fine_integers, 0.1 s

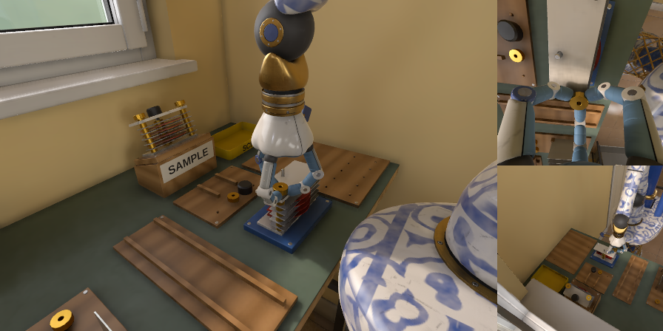R 356 18 87, 0 0 -100, -93 37 0, 20, tips 0 -20 131, 15 8 131, -15 9 131. Base. Camera 149 348 365, 56 -67 -49, -78 -62 -5
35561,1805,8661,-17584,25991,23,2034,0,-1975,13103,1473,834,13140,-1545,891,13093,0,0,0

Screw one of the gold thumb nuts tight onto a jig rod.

35673,1730,8540,-14724,27709,15,532,0,-1452,12858,624,245,12557,-731,413,12666,-14,2,0
